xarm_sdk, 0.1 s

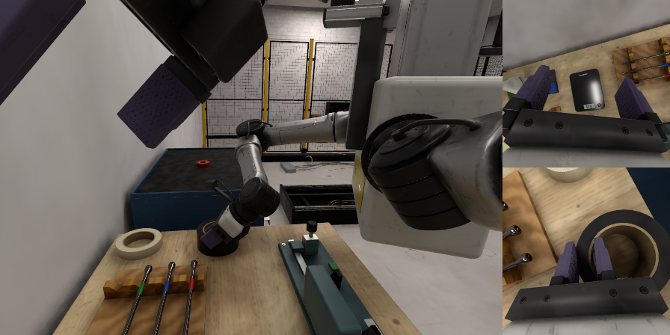R 422 57 948, 70 10 -70, 13 -99 0, 24. L 286 463 1309, 61 34 -72, 10 -93 -36, 94. Base. Camera 155 578 1315, 28 -91 -30, -95 -30 1
right.set_servo_cartesian([421.7, 57.4, 948.2, -179.8, -45.3, 7.5])
right.set_gripper_position(217)
left.set_servo_cartesian([285.8, 462.7, 1308.7, -153.6, -36.6, -10.6])
left.set_gripper_position(850)
base.move(0.0, 0.0, 0.0)

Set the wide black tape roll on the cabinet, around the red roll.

right.set_servo_cartesian([421.6, 57.5, 967.3, -180.0, -45.2, 7.8])
right.set_gripper_position(3)
